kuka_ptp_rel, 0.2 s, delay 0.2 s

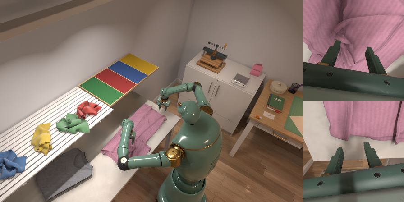R joints 105 55 -93 113 123 -107 -8, 486 -253 872, 0 0 -100, 98 17 0, 45. L joints 91 46 -76 107 126 -120 -147, 502 211 866, -3 -1 -100, 93 37 -4, 55. Torso joints 213. Base. Camera -120 965 2302, 37 -61 -70, -81 -58 8

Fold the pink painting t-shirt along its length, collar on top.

R: PTP_REL {A1 0.05, A2 0.14, A3 0.01, A4 0.22, A5 0.00, A6 0.00, A7 0.09}
L: PTP_REL {A1 0.07, A2 0.07, A3 -0.03, A4 0.23, A5 0.04, A6 0.00, A7 0.17}
SET_base({forward 12.9, left 0.0, turn_left 0.01})
